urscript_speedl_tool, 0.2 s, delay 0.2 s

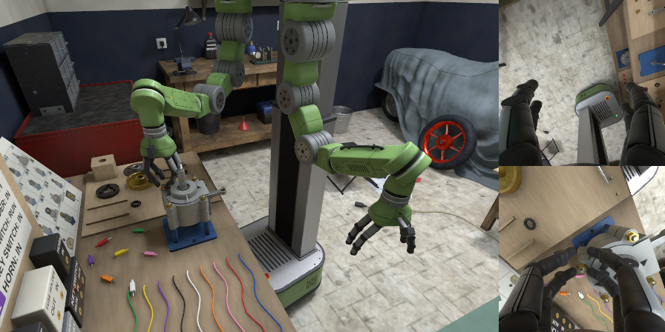R -257 482 711, 1 100 0, 99 -1 -14, 16, tips 19 -16 147, 18 16 146, -18 16 146, -18 -16 147. L 340 576 535, 0 100 0, -100 0 -3, 126, tips 18 74 147, 18 -74 147, -18 -74 147, -18 74 147. Base. Camera 645, 0 52 85, 100 1 0

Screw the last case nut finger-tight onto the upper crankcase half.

speedl(in_tool([-0.005, -0.031, 0.002, -0.02, -0.03, -1.98]), a=5) # right
rq_move(223) # right
set_thumb([0.000, 0.000, 0.000]) # right
set_index([0.000, 0.000, 0.000]) # right
set_middle([0.000, 0.000, 0.000]) # right
set_ring([0.000, 0.000, 0.000]) # right
speedl(in_tool([0.000, 0.000, 0.000, 0.00, 0.00, 0.00]), a=5) # left
rq_move(0) # left
set_thumb([0.000, 0.000, 0.000]) # left
set_index([0.000, 0.000, 0.000]) # left
set_middle([0.000, 0.000, 0.000]) # left
set_ring([0.000, 0.000, 0.000]) # left
set_base([0.000, 0.000, 0.00])
